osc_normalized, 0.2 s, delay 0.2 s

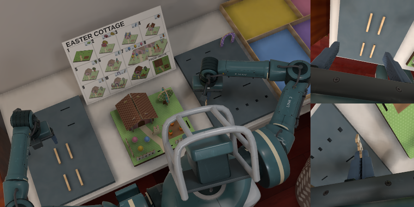R 430 -226 112, -1 0 -100, 44 90 0, 3. L 451 419 217, 0 0 -100, 1 -100 0, 90. Base. Camera -272 242 1614, 45 -16 -88, -41 -91 -4

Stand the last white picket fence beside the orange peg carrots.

[-0.075, 0.178, -0.030, 0.011, -0.007, 0.225, 1.00, 0.000, 0.000, 0.000, 0.000, 0.000, 0.000, -0.63, 0.000, 0.000, 0.000]
